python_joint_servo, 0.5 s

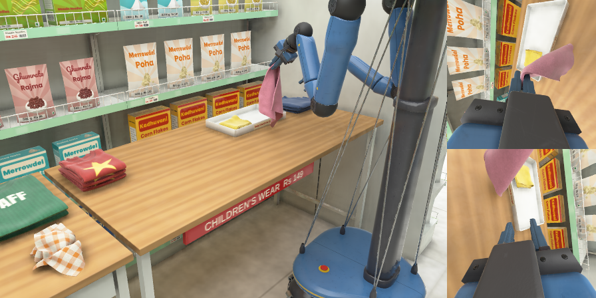R joints 6 -19 136 29 -75 -102, 439 -148 1012, 65 41 -64, 71 -2 71, 36. L joints -30 6 141 -15 -103 -73, 481 51 1134, 70 -11 -70, -71 2 -71, 7. Torso joints 737. Base. Camera -518 1423 1454, 64 -66 -40, -72 -69 -1
right.servo_j([0.107, -0.340, 2.372, 0.510, -1.313, -1.775])
right.gripper.move(0.036)
left.servo_j([-0.519, 0.111, 2.455, -0.261, -1.800, -1.279])
left.gripper.move(0.007)
torso.move(0.737)
base.move(0.000, 0.000, 0.000)

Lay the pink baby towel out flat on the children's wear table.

right.servo_j([0.099, -0.351, 2.375, 0.520, -1.305, -1.700])
left.servo_j([-0.527, 0.112, 2.453, -0.277, -1.800, -1.114])
